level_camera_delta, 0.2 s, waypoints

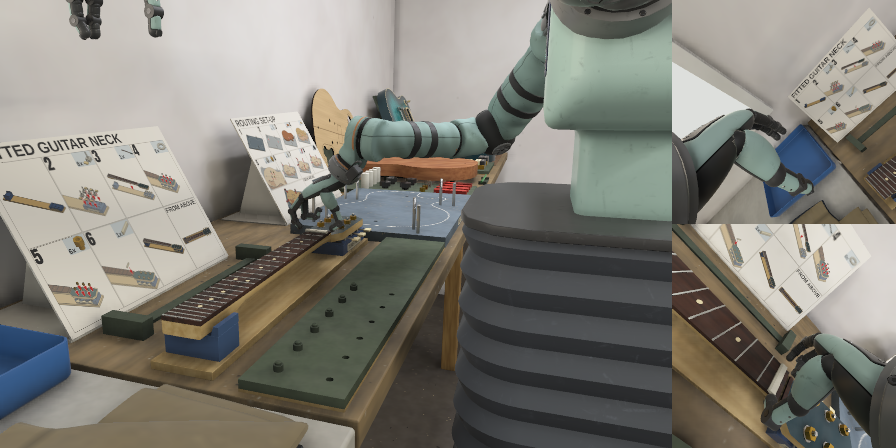R -39 269 1052, 0 100 0, -94 0 33, 36, tips 13 6 94, 13 73 95, 6 36 62. L -227 -61 631, 0 100 0, 94 0 -34, 70, tips 12 2 105, 18 -80 105, 3 -81 105. Base. Camera 329, 0 24 97, 100 0 0

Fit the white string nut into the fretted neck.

R500493500500500500507t500495506i500505506m500500500 L500500500t500500500i500500500m500500500 B500500500
